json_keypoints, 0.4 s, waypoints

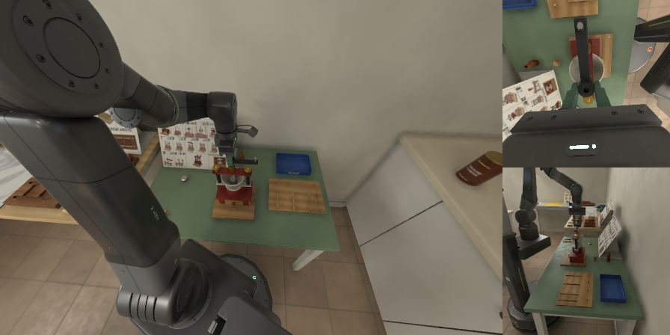R 148 -414 294, 0 0 -100, -43 90 0, 29. Base. Head -61 50. Camera -133 -69 776, 31 -56 -77, -88 -48 0
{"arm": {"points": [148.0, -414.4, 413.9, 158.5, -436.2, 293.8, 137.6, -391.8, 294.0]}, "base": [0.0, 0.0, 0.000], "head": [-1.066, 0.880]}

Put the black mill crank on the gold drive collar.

{"arm": {"points": [148.3, -413.4, 405.1, 156.6, -430.9, 285.1, 139.9, -395.4, 285.2]}, "base": [-0.1, 0.1, 0.000]}
